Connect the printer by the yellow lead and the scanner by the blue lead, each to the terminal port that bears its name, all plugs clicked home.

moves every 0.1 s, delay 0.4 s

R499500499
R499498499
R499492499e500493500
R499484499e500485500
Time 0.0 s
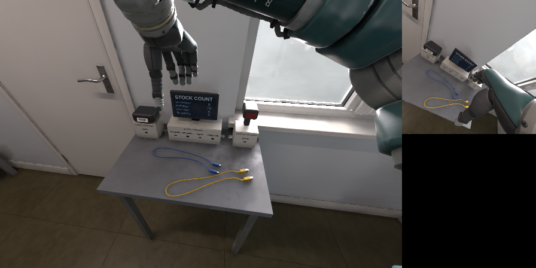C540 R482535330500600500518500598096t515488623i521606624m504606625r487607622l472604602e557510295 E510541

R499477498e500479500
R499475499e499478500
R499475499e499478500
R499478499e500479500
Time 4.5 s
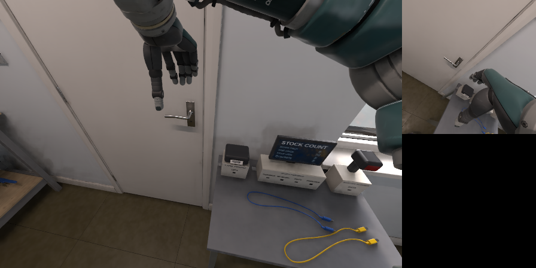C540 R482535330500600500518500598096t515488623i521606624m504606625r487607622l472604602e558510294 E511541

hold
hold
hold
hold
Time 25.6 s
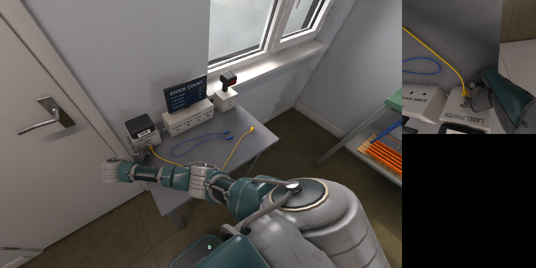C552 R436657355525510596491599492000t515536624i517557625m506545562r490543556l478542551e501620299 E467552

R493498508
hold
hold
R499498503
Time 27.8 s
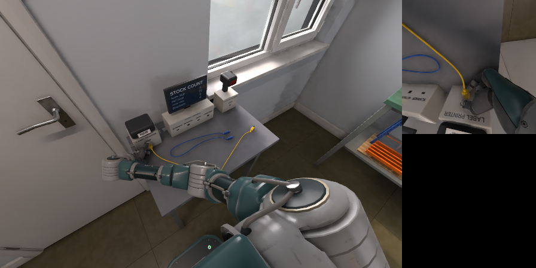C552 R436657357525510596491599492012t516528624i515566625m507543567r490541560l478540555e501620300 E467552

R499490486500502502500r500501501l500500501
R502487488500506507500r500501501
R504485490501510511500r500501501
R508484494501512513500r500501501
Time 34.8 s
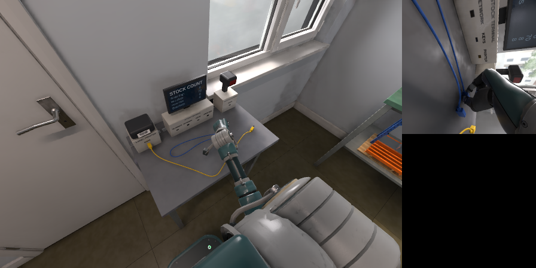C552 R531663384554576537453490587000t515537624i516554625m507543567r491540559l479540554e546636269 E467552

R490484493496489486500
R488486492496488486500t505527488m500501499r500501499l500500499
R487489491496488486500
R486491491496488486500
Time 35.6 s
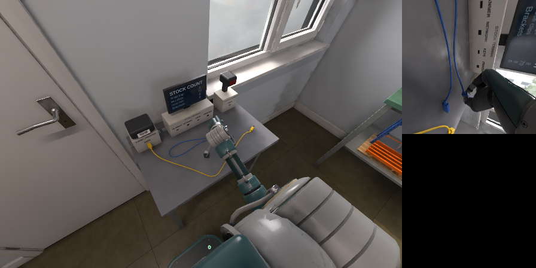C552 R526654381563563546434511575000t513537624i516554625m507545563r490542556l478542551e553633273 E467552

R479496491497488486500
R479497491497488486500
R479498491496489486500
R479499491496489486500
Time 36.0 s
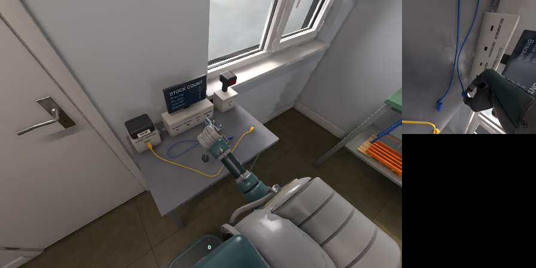C552 R518651378567552554427530561000t514537624i516554625m507545563r490543556l478542551e555632277 E467552

R479500491496489486500
R480500491496488486500
R480501491496488486500
R480503493496488486500
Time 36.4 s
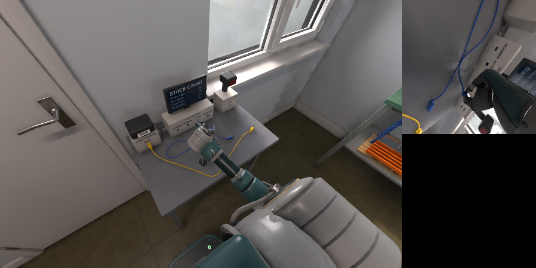C552 R510649375566541563426548547000t514537624i516554625m507545563r490543556l478542551e554631282 E467552

R479503494496489486500
R478503494496489486500
R479503493496488486500
R480504494496488486500t507528488i505474487
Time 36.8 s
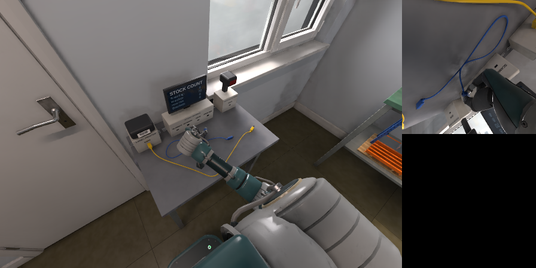C552 R501649372562531572431566531000t514537624i516554625m507545563r490543556l478542551e552630286 E467552

R480504495496488486500
R480504496496489486500
R481505498496489486500
R482506500496488486500
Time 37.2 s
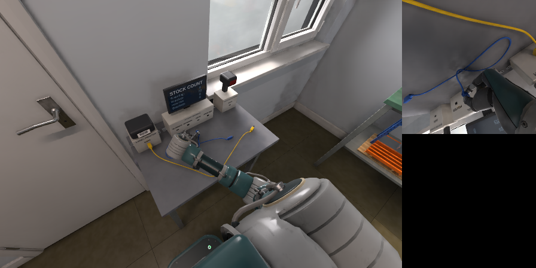C552 R492651370555523581443581516000t514537624i516554625m507545563r490543556l478542551e547629291 E467552

R482507501496488486500
R482507502496488486500t508527488
R483506504496488486500
R487505506496489487500
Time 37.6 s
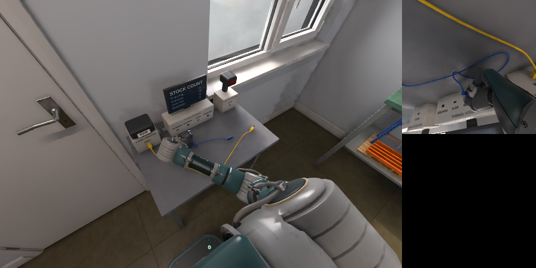C552 R483652369545517588460592503000t514537624i517554626m507545563r490543556l478542551e542628295 E467552

R491505507496490487500
R494504506497492490500
R496502505499495495500
R498501503500497498500
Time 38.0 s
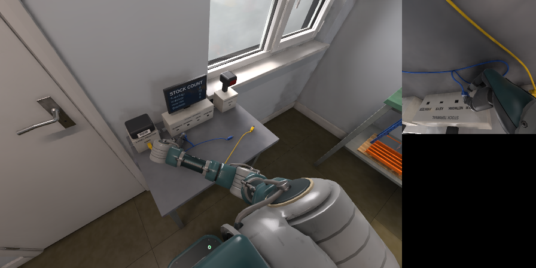C552 R475655371532514594481598492000t515537624i517554626m507545563r490543556l478542551e536626300 E467552

hold
hold
hold
R497499501499500499500t503527488
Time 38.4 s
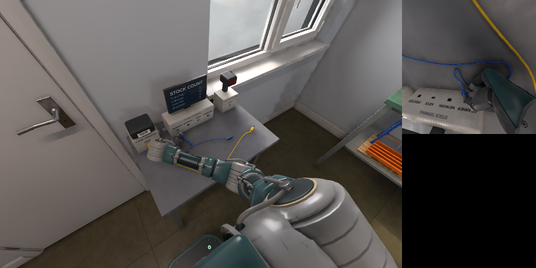C552 R472657374523514596496599486000t517537624i516554626m507545563r490543556l478542551e533624303 E467552

R494498503498499497500
R494498503498499498500
R496499502
R499498502
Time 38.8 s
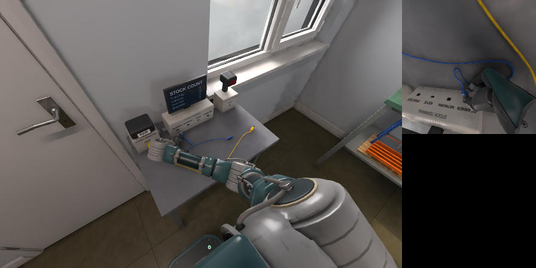C552 R472658374521514597497599486000t518537624i516554626m507545563r490543556l478542551e533624303 E467552

R499497502
R499497502
R499496502
R499496502501501501500
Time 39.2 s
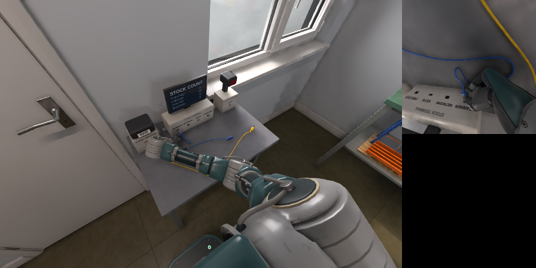C552 R470657376521516596500599484000t517537624i516554626m507545563r490543556l478542551e531623304 E467552

R499497502502502501500
R496499502504503503500
R494501501506504504500
R494501502504504504500
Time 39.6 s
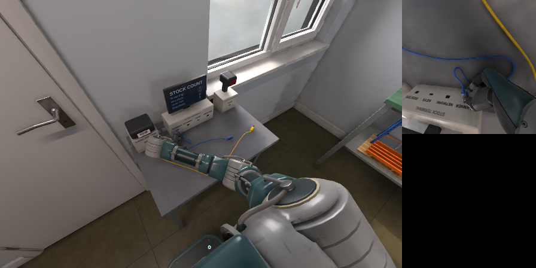C552 R470657376521516596500599484000t517537624i516554626m507545563r490543556l478542551e531623305 E467552

R494500503502502504500
R494499504502501502500t501527488i505473486
R495498505503500500500
hold
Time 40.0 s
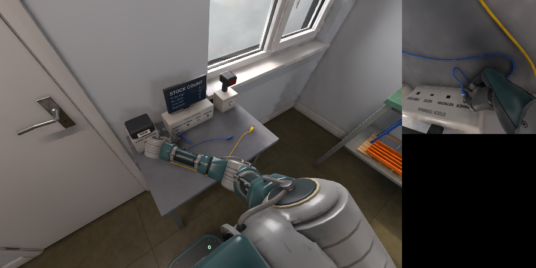C552 R469657377525513596496599488000t518537624i517554626m507545563r490543556l478542551e529624304 E467552

Rt497526488
R496496504501499500500
hold
Rt495523490i504474487
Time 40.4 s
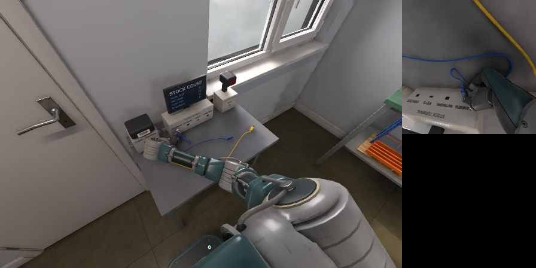C552 R469658377528511595494599490000t521538624i517554626m507545563r490543556l478542551e527624304 E467552

R499496502t494518493i504478490
R501496499t493515494i503481492
R503497497499498499500t493513495i502483493
R503497495497497498500t495512496i503484494
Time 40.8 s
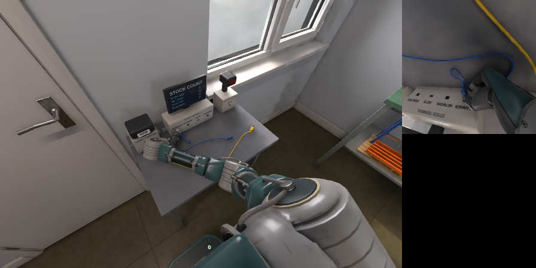C552 R468658377528511596494599491000t521538624i517555626m507545563r490543556l478542551e527624304 E467552

R504497495496497498500i503486494
R504497496497497497500t499511496i502487495
R503498497t501511496
Rt502511497i501489496
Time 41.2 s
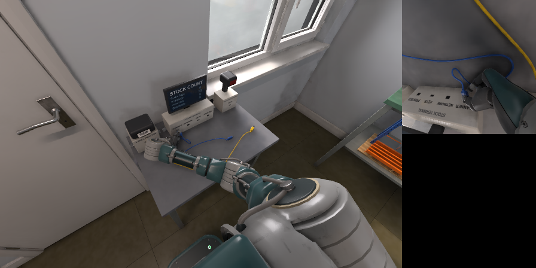C552 R470657376526511596495599490000t517537624i516555626m507545563r490543556l478542551e529624304 E467552

R500500499500500500500
Rt503511497
hold
Rt503517494i503483493m500500501r500500501l501500501
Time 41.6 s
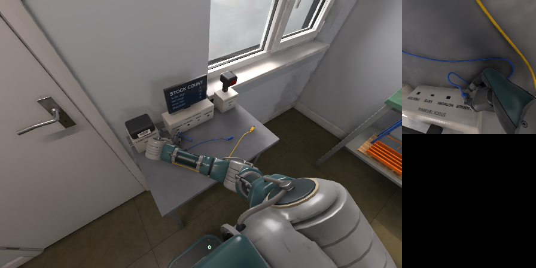C552 R471657375523514596499599486000t513536624i516554625m507545563r490543556l478542551e532624304 E467552

R500499498t504526489i505475488
Rt504528488i506473486
Ri506472486r500501499
Rm500500499l500500499
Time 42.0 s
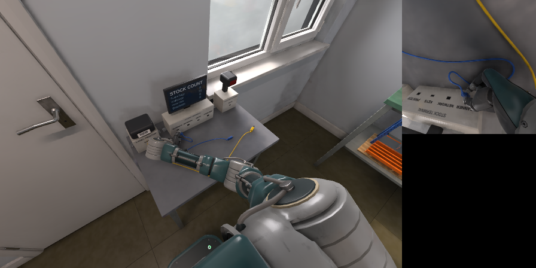C552 R471657375523514596499599486000t514536624i516555626m507545563r490543556l478542551e532624304 E467552

hold
hold
R498501500505506503500
R496503501509511505500
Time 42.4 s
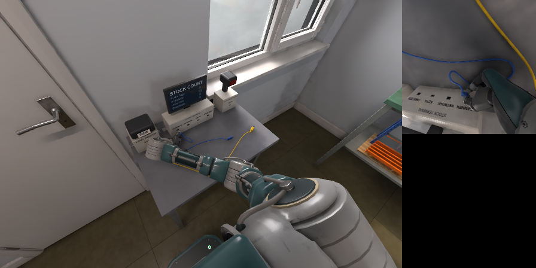C552 R471657374523514596498599486000t514537624i516554625m507545563r490543557l478542552e532624304 E467552

R495502502507508503500t505528487
R497500502
R500498502
R501497501500500501500
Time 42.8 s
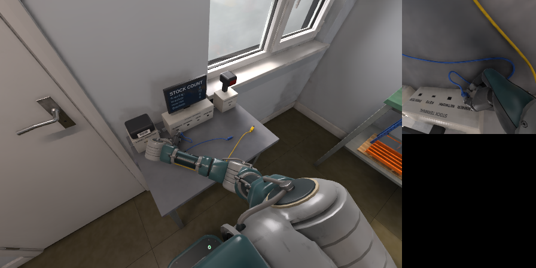C552 R471657375528511595495599490000t514536624i516554626m507545563r490543556l478542551e530624303 E467552

R501497501
R500497501
R500498500501501500500
R500498501502502501500
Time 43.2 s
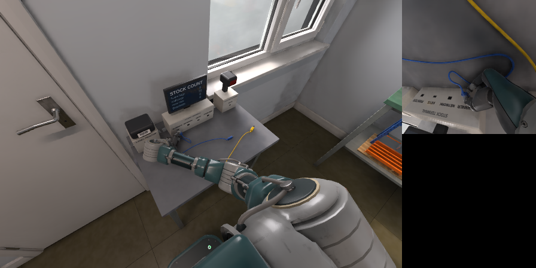C552 R470657376532507594493600495000t514537624i516554626m507545563r490543556l478542551e527624303 E467552

R498500501503503502500
R496502500505504504500
R495502501503504504500
R495501502501503503500
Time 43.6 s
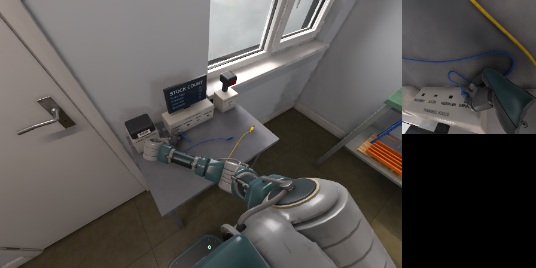C552 R471657376533507594492600495000t514537624i516555626m507545563r490543556l478542551e527624303 E467552

R496500503501501501500
R496500503502500500500
R497499502502500499500
hold
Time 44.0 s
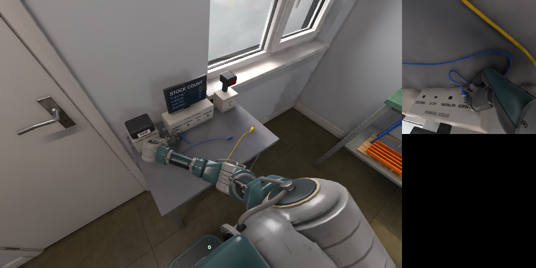C552 R469658377538505592487599500000t515537624i516554626m507545563r490543556l478542551e525625303 E467552

hold
R500498499t502524490i505474487
R503497496t501520492i504478490
R505497494499498499500t501517494i503481492
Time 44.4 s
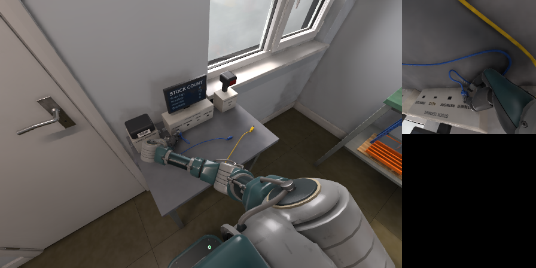C552 R469658377539503592488599502000t517537624i516555626m507545563r490543556l478542551e523624303 E467552

R505497492497497498500t502515495i503483493
R506498492496497497500t502514495i499484493
R505499492496497497500t505514495i495487494
Rt507513496i498488495
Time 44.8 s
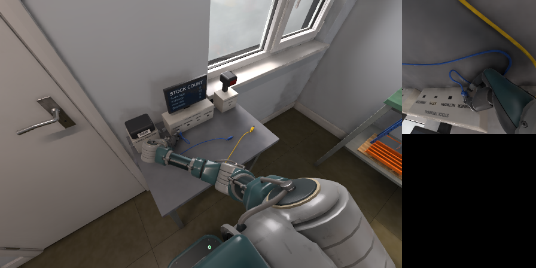C552 R470657376538503592488599502000t515537624i517555626m507545563r490543556l478542551e524625302 E467552

Rt509513496i501490496
Rt509513496
Rt507512496i501490496
hold
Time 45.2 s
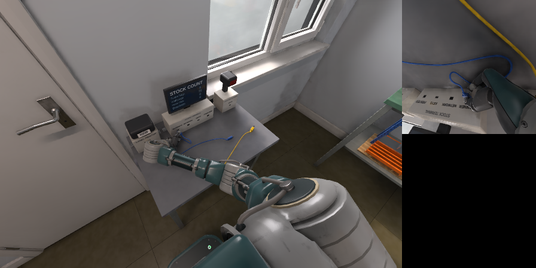C552 R471657374534507594491600496000t511535624i516553625m507545562r490543556l478542551e528625302 E467552

Rt502518494i503484494m500500501r499500501l500500501
R501500499t503527489i505475488
Rt503529488i505473487
Ri505472486r500500499
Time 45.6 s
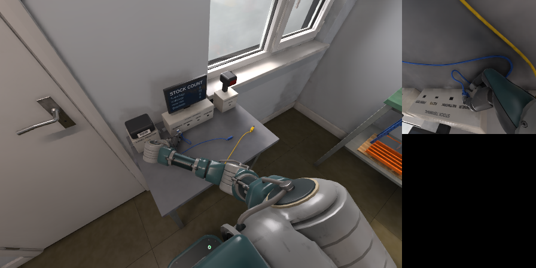C552 R471657374534507594491600496000t517535624i516554626m507545562r490543556l478542551e528625302 E467552

Rl501500499
Rt503527488m500500499
hold
R500499499499500497500
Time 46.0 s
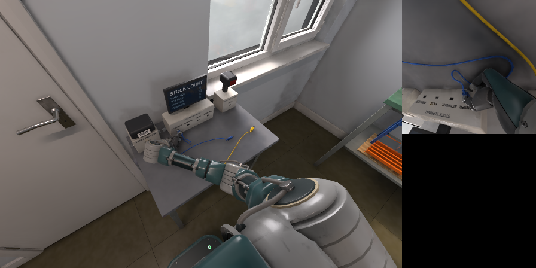C552 R471657374534507594491600496000t517537624i517555626m507545563r489543557l478542552e528625302 E467552

R500499500496499492500
R499499500493499489500
R498499500492500488500
R498499500493500490500
R498499501
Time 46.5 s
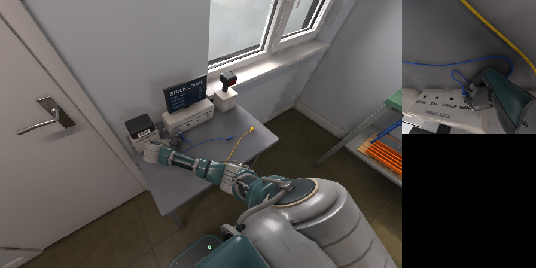C552 R472657375534507594493600495000t517537624i517555626m507545563r490543556l478542551e528625302 E467552

R499498502
R499497502500500500500
R500497501
R500497501
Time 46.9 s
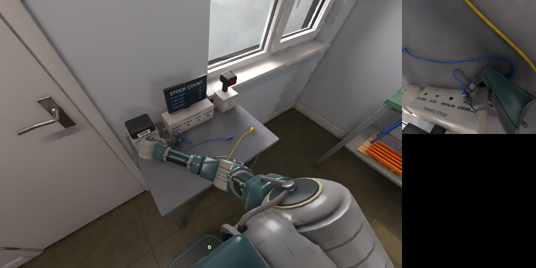C552 R471657375535511593509598485000t517537624i517555626m507545563r490543556l478542551e523623305 E467552

R501497501
R500497501501501501500
R499499501503503502500
R497502501505504503500
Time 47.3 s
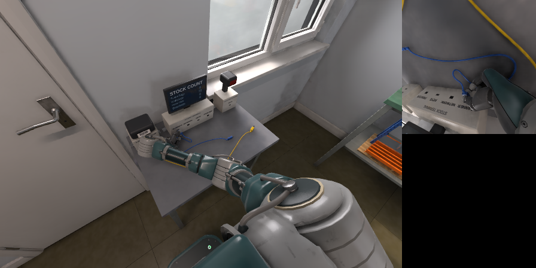C552 R471657376535511593510598484000t517537624i517555626m507545563r490543556l478542551e522622305 E467552

R495503501505504504500
R494501502502503504500
R494499503501502503500
R494499503502501501500
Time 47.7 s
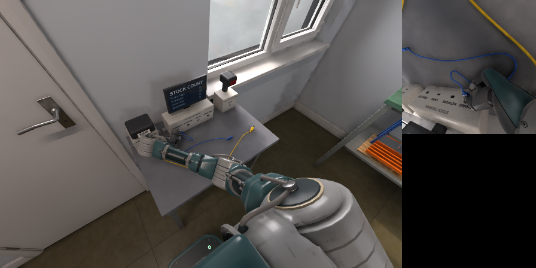C552 R471656377537511592509599485000t515537624i517555626m507545563r490543556l478542551e521622306 E467552

R494498503503500499500
hold
R496498502501499500500t498525488i505472485
hold
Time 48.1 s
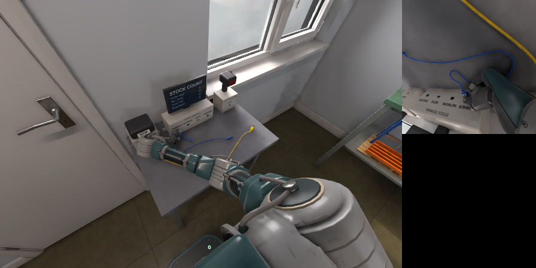C552 R470657377541509591503599488000t518537624i517555626m507545562r490543556l478542551e519622305 E467552

Rt496522490i505472485
hold
R497498500501498501500t494517493i504476489
R498498499502495503500t494514494i504479490
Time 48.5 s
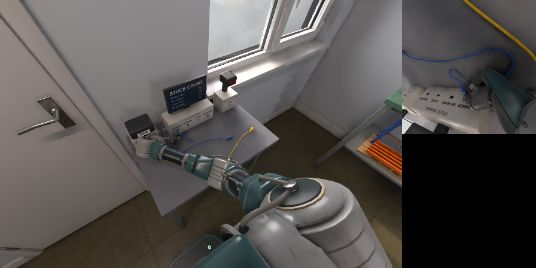C552 R470657378542507591505599490000t521540623i517554626m507545562r490543556l478542551e518622305 E467552

R499498499502493504500t493512495i503481492
R500498499502492504500t493511496i503483493
R499498499502493503500t493510497i503484494
Ri502485494
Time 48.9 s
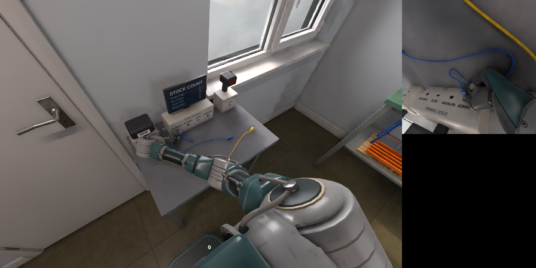C552 R470657377541507591505599491000t521540624i517554626m507545562r490543556l478542551e518622305 E467552

Rt496511496i502486494
R498499499i502489495
Rt501511496i502490496
Ri500492497
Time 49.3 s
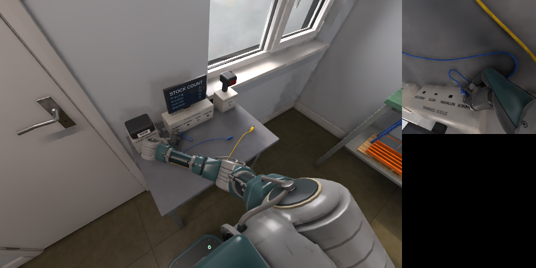C552 R470657377532506595500600493000t517537624i517554626m507545562r490543556l478542551e525623304 E467552

Rt503510497
Rt504512496
R501499498t504517494i502486494
R503497496500500501500t505518494
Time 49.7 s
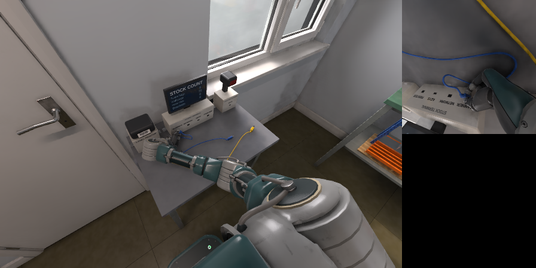C552 R470657377531506595500600493000t512536624i518551624m507545562r490543556l478542551e526623304 E467552

R507496493501502503500
R511495492502504505500
R513495493504507509500t506517494
R513495494505510512500
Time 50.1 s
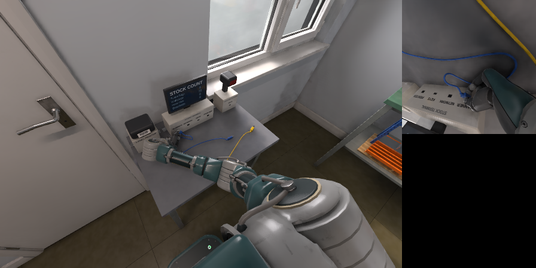C552 R470657377530506595500600493000t512536624i517552625m507545562r490543556l478542551e526623304 E467552

R514496496505511514500
R515497497505511515500
R516498498505511514500
R516497499505511514500
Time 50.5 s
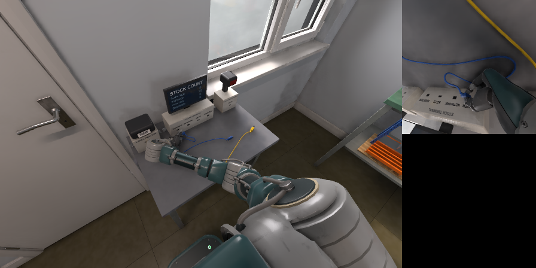C552 R474655374535506593492600496000t512536624i516553625m507545562r490543556l478542551e531625302 E467552

R516497500505511514500t507518494
R517497500506511514500
R517496501506511514500
R517496501505511514500
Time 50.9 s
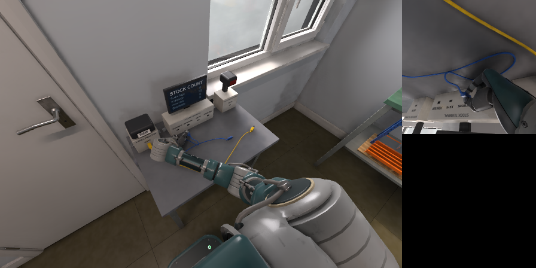C552 R481654373548509587471596506000t512536624i516553625m507545562r490543556l478542551e535627299 E467552

R516497502505511515500
R517498502505511515500
R517498503505511514500e508504489
R517497503505511514500
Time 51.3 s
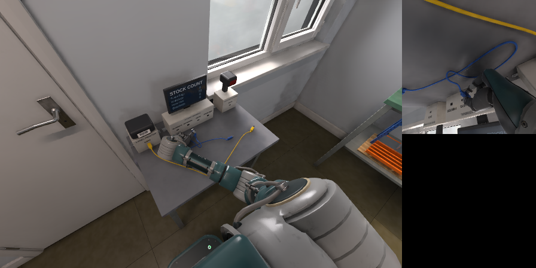C552 R489654373560514579454586519000t514535624i516553625m507545562r490543556l478542551e541628295 E467552

R517498503505511514500
R518498504505511514500
R519499504505511514500
R520500505505511514500
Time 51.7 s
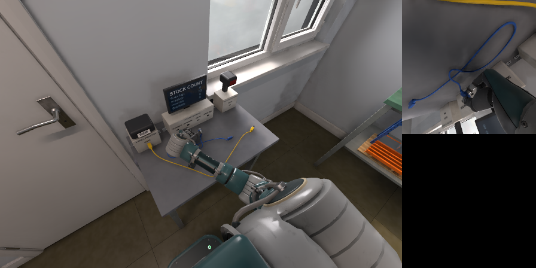C552 R496653375568523570440573534000t515535624i516553625m507545562r490543556l478542551e545629292 E467552

R519500505506511514500
R518500506506511514500
R517500505505511514500
R516501505505511514500
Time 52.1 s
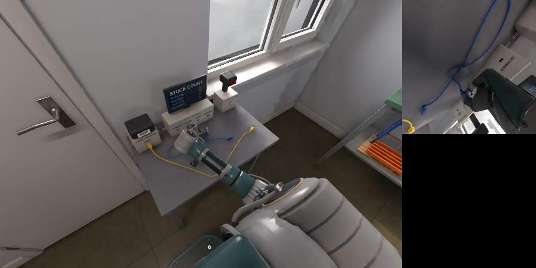C552 R504653376572534560433557548000t515535624i516553625m507545562r490543556l478542551e548631287 E467552

R516501504505511514500
R517502504505511514500
R516503505505511515500
R515504505505511515500
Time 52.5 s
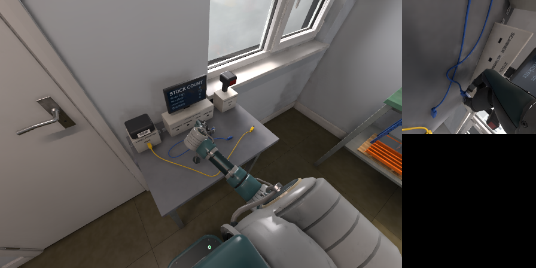C552 R512654379573545551432538563000t515535624i516553625m507545562r490543556l478542551e550631284 E467552

R514505504505511514500
R513506504505511514500
R511507503506511514500
R509508502506511514500
